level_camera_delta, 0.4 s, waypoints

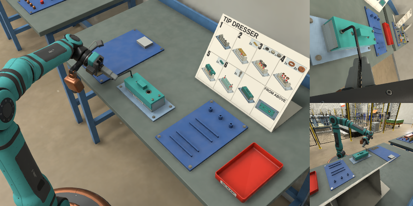R -234 915 1033, 79 45 -42, 28 -87 -41, 4. Camera 1018, -5 72 69, 100 7 0

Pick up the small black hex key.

R496502508500515500497
